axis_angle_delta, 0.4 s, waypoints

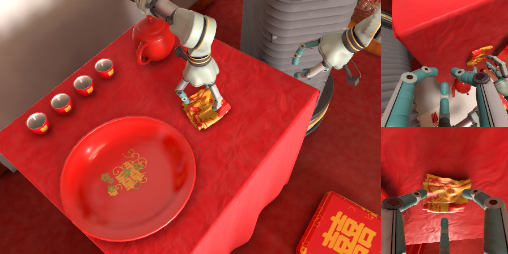R 478 -400 59, 1 1 -100, -10 100 1, 80, tips 0 -48 147, 41 24 146, -42 24 147. L 460 -120 104, -24 -58 -78, 87 -49 9, 30, tips 0 23 147, 20 -12 146, -20 -12 147. Camera 1092 -439 831, -55 -1 -83, 10 99 -7

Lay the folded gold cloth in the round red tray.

right position: 1.8 1.3 -0.1; rotation: -0.07 0.04 -1.00 24.9; gripper: 5.0; thumb: 0.0 1.4 0.0; index: -1.5 -0.8 0.0; middle: 1.5 -0.9 0.0
left gripper: 3.0; thumb: 0.0 0.0 0.0; index: 0.0 0.0 0.0; middle: 0.0 0.0 0.0
